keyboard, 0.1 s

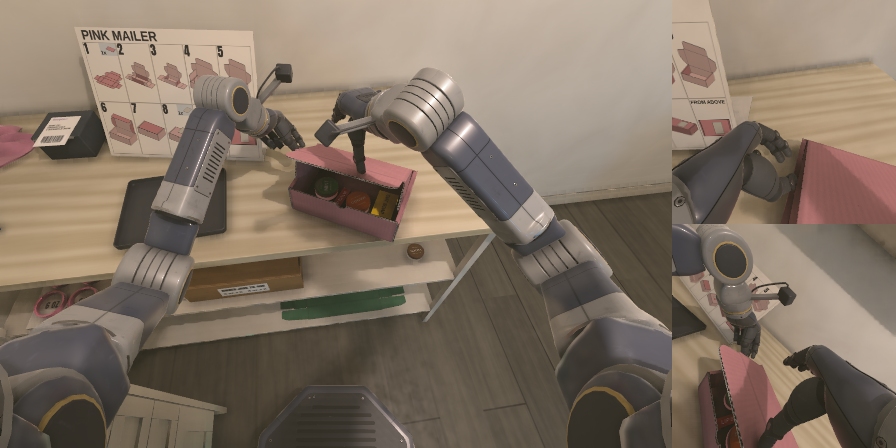R 23 379 448, -10 96 26, -35 -28 90, 96, tips 14 -16 120, 21 101 126, 4 106 125, -12 107 122, -28 103 103. L -86 486 544, 54 84 -7, 24 -23 -94, 23, tips 15 -28 125, 24 -66 125, 7 -66 125, -10 -40 66, -21 -39 60. Base. Head 0 55. Camera 594, 0 82 57, 100 0 0

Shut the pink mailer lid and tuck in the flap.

L> d1 f7 s1 e1 x1
